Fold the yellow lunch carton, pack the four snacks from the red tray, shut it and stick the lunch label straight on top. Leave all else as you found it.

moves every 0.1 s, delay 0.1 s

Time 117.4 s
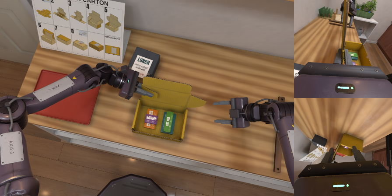C571 R575749324428567519499527404060e607675239 L512746339590537475477491403009e403683299

R502496542483514514500e461500561
R491496542484512512500e452507559
R476496533488509508500e459511542
R459497517494505503500
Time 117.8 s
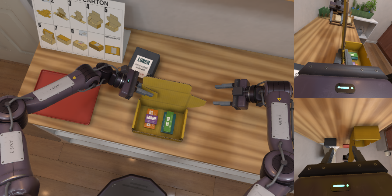C571 R572747342420557518479501402060e590676261 L512746339590537475477490403009e403682299

R458498498
R472496484
R485496476 L499501498
R487498473
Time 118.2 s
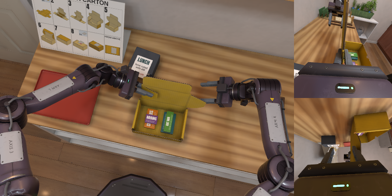C571 R559746338420557519477500403060e598680252 L512746339590537475477491403009e403682299

R484499476
R478499480 L499501501500498501500
R473500487
R470499496
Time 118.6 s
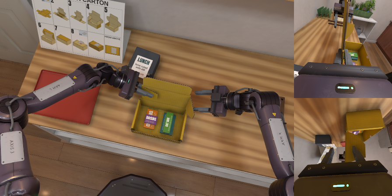C571 R551746330420557519477500403059e603684242 L512746338589537473475491404009e403682299

R471500506
R473501514
R481502514
R491500507
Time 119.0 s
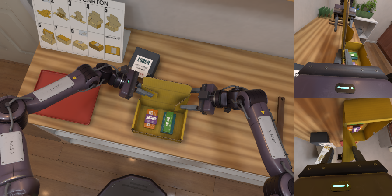C571 R541746335420557518477500403060e600686247 L512746339590537475477491403009e403682299

R498501496 L499501496505499500500
R501503486 L498500490513500498500
R504505480 L496501486518500496500
R505506480 L496501486520500496500
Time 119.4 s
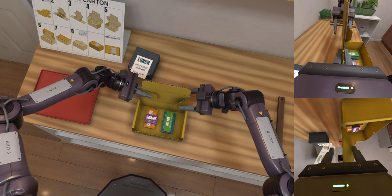C571 R541748330420557518477500403060e602687243 L511746336591537482478507403009e398682297

R505508482 L496502485520500496500
R505509484 L497504485520501495500
R504509485 L498505486520501495500
R504510487 L498506487519501495500
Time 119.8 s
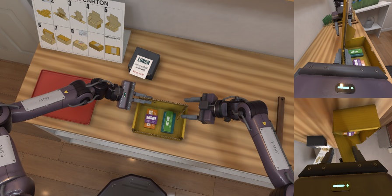C571 R543751324420557519477500403060e604688238 L510747331593536492479534408009e392682294

R509509490 L498506488517501496500
R518506493 L498506490514501496500
R524493491499500496505 L498504493509500497500
R527473485498500490500
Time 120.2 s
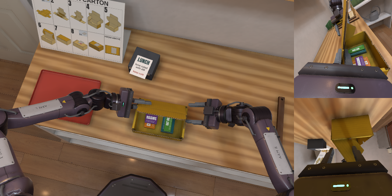C571 R551753320422559518477500403060e607687233 L509749327595531500481557420009e389684291

R522458482497500486509
R513453482496500483500e509471493
R499454487495499482500e502475504
R484458494495499482500e496478518
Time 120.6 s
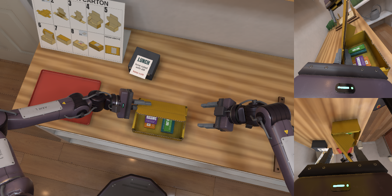C571 R558737313436575516477500403069e611677228 L509749327595531500482558420009e389684291

R471463501496500483500e492475530
R461468504496500485500e485467536
R455478508496500487500e480466542
R453492514497500490500e473469544
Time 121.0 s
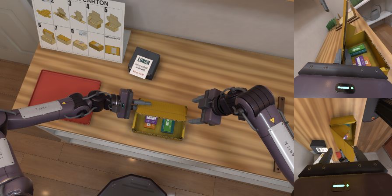C571 R541721315457590510477500403069e605662242 L509749327595531500482558420009e389684291

R452504518498499492500e467474544
R452509520499500494500e464483542
R463509515500500496500
R483504506
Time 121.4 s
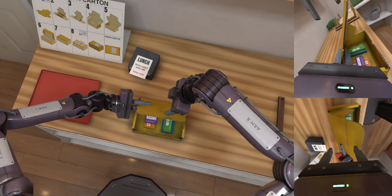C571 R522724323467594507477500403069e591654259 L509749327595531500482558420009e389684291

R497500499
hold
hold
R498506492500498500500
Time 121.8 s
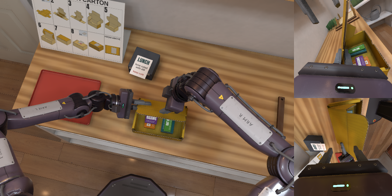C571 R521724323466594508477500403069e591654260 L509749327595531500482558420009e389684291

R497513485500496500500
R497517483500497500500
R499519485
R500523490
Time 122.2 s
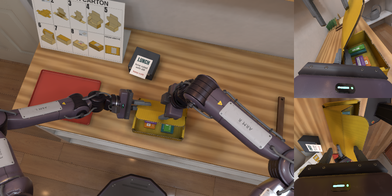C571 R520729318466594507481500402069e593657258 L509750327595531500482558421009e389684291

R500526495500499500497
R501526503
R502525510501500499487
R502521512
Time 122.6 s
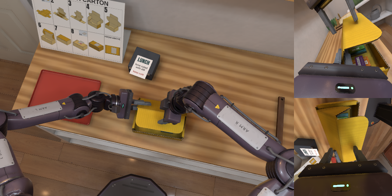C571 R520741317466594505482499402057e592663259 L509750328595531501483558420009e389684291

R501515510501501499490
R500508504
R499503499
R499502497
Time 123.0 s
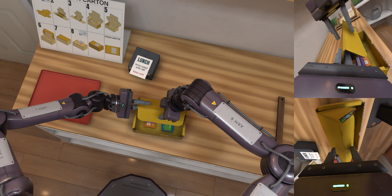C571 R520745320466594505481499402047e591664261 L509750328595531502483558421009e388684291

R499502497 L500500496499502500524
R500502498501500500500
R500501499
hold
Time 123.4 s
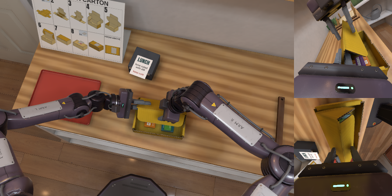C571 R520745319466594506481499402047e592665260 L509750327595531500482558420018e389684291

hold
hold
hold
hold
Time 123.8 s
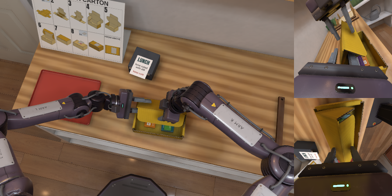C571 R520745319466594506481499402047e592665260 L509750327595531500481557420033e389684291

hold
hold
L501498498
hold
hold
L500499499
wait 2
L487494499500500500507
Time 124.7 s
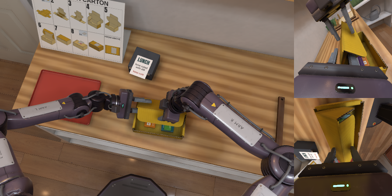C571 R520745319466594506481499402047e592665260 L509750327595531500481557420033e389684291

L473488500500500500513
L467486500
R500502498501500500500 L468486497500500500517
R500504495505500499500 L470486499499499499500
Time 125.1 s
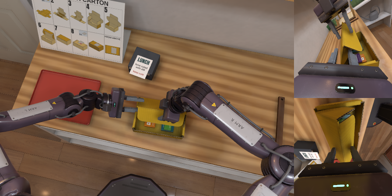C571 R520745319466594506481500402048e592665260 L499746327595531500481557420033e382680287

R500507493509500498500e508501492 L474487502496498497510e486491488
R499509491513500498500 L486491507488495494500
R498511491515500497500 L498496511481491490504
R498512491516500497500 L503499512478489488500
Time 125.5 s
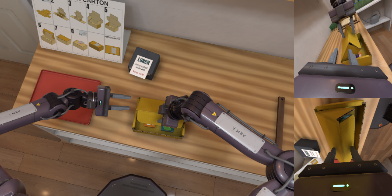C571 R519748316469593521481516403048e597667255 L489740329597524502490548413036e375679281

R498512492516500497500 L503500513477489487497
R499513492516500497500 L503501513477489487500
R500513493515500498504 L503503512478488487500
R501510493508500499500 L502504512478488487500
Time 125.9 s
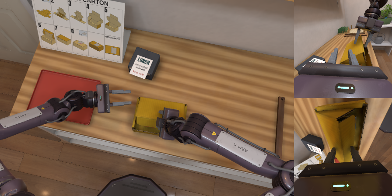C571 R518753314473587541483538409048e600670250 L490741334599510511510518402034e377686280

R501507493500500500500 L501505512477489487500
R500504494491500502500 L501506512477488488500
R499501495484500503504 L502507512477488488497
R499498496481500503500e489491516 L501507511478488488500
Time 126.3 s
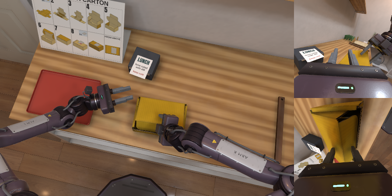C571 R518757311472587540482536408056e600672250 L491743341595497530529475407034e380698278

R499498495480499504500e488491516 L501507510478489487500
R499499494480500504503 L500508510477489487500
R499501493480500503500 L499510510477488488500
R499504494482500503500 L499510511478488488500
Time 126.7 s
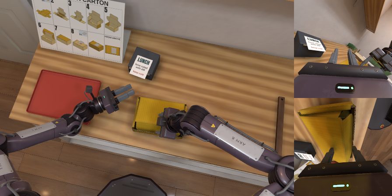C571 R518756310468593516481510402060e597669255 L491747346589492546534443425031e382704275

R499507494486500503500 L500510512478489488500
R500510495491500502500 L501510511477489488500
R500512495 L501510510477488488500
R500512496499500500500 L501511509478488488500
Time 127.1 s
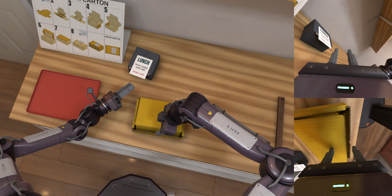C571 R518759308464593496481488402059e592672260 L490752352576497565530413461031e386712272

R501507497500500500491 L499511510478489488500
R504492503501500498500 L499511510477489488500e508507500
R507478512502500495466 L499511510478489488500e508506502
R509475524503499491500 L500507507484492491500
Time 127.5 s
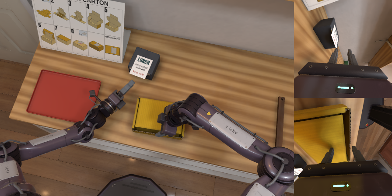C571 R518761308465594496481489402059e592672260 L490757356566507575518402493031e388714271

R512480532505499487460 L499504503491495495500
R513482537506500485460e470477522 L499502500496498498500
R513485536506500485472 L500500499
R508490522504500491500
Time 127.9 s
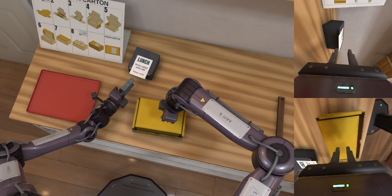C571 R524750324485599503481500402006e580660269 L490760359560514579508401511031e389716271

hold
R502499499
hold
hold
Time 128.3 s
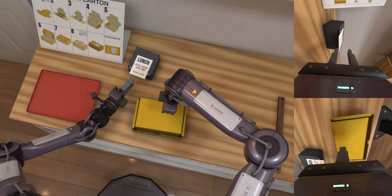C571 R525749327490599505481503402000e579660270 L490760359560514579508401511031e389716271

hold
R499500499
hold
hold
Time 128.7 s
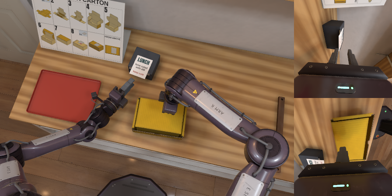C571 R525749328490599505481503402000e579660270 L490760359560514579508401511031e389716271

hold
L502505506
L503511513
L506511516
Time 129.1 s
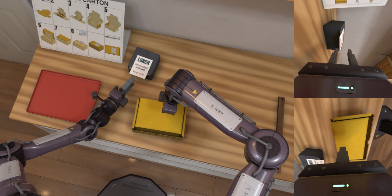C571 R525749327490599505481503402000e579660270 L491762362560514579508401511031e392717272

L510509517
L512506517
L512503514
L507501508
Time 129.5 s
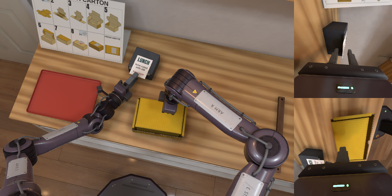C571 R525749328490599505481503402000e579660270 L496765370560513579508401511031e400720275

hold
hold
L499499498500500500470
hold
